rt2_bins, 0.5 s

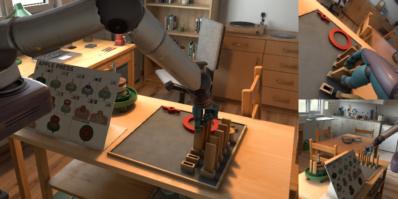R 484 -428 130, 0 0 -100, 100 -2 0, 25, tips 15 27 125, 24 67 126, 7 66 125, -10 40 66, -21 39 59. Base. Camera -425 -663 651, 82 39 -41, 43 -90 1

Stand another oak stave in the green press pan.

0 128 128 128 128 128 128 242 128 137 128 128 119 128 128 120 128 128 128 128 128 128 128 128 128 128
